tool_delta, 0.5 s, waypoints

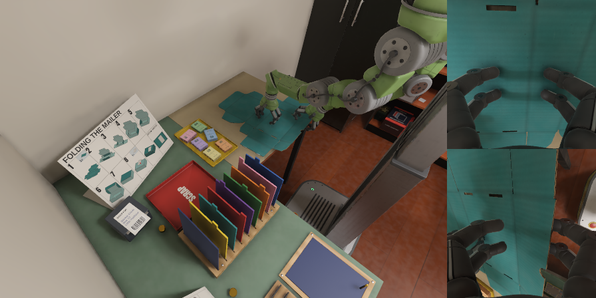R 418 876 951, -37 88 31, 68 48 -56, 47, tips 18 -30 130, 18 33 131, -18 33 131, -18 -30 130. L 240 891 991, 0 100 0, -77 0 64, 60, tips 18 38 139, 18 -38 137, -18 -38 137, -18 38 139. Base. Camera 1680, 0 76 65, 100 0 0

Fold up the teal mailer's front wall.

R499419516479500500484t500500501i500495499m500494499r500500500 L501497511500500500502t501501500i500500503m500500503r500500500 B500500500
